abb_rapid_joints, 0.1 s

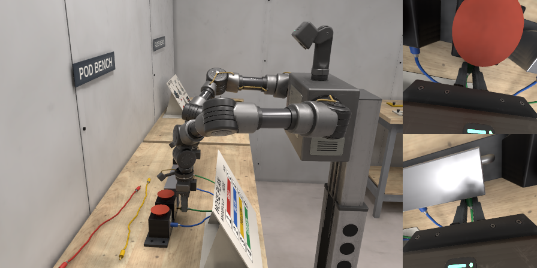R joints 96 3 -121 80 -61 12 -10, 555 -66 53, -1 0 -100, -2 -100 0, 13. L joints 99 22 -125 91 -58 7 -23, 554 218 50, 0 0 -100, -2 -100 0, 13. Torso joints 830. Base. Camera 430 1339 733, 5 -94 -33, -100 -6 0
T_ROB_R: MoveAbsJ [96.5,2.5,-120.9,79.5,-61.0,12.2,-10.4], vmax, fine, tool0;
T_ROB_R: g_MoveTo 13.3;
T_ROB_L: MoveAbsJ [98.8,22.3,-125.0,91.2,-58.2,7.4,-22.7], vmax, fine, tool0;
T_ROB_L: g_MoveTo 13.3;
Set_torso [829.6];
Set_base [0.0,0.0,0.0];

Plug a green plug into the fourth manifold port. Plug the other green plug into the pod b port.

T_ROB_R: MoveAbsJ [96.4,2.3,-121.1,78.5,-60.9,12.2,-11.0], vmax, fine, tool0;
T_ROB_R: g_MoveTo 0.4;
T_ROB_L: MoveAbsJ [98.8,22.3,-125.0,91.1,-58.2,7.5,-22.8], vmax, fine, tool0;
T_ROB_L: g_MoveTo 0.3;
Set_base [0.1,0.0,0.0];
